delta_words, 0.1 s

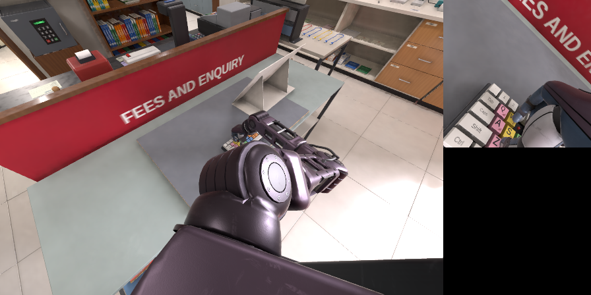R 77 612 470, 8 99 -9, -66 12 74, 13, tips 13 21 105, 12 57 105, 6 37 62, -9 34 56, -18 33 50. Base. Head -72 54. Camera 676, 0 81 58, 100 0 0

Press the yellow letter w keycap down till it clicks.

R left 1 up 5 near 2 tipaway 0 open 1t499499500i501501500m500500500r500500500l500500500 B500500500
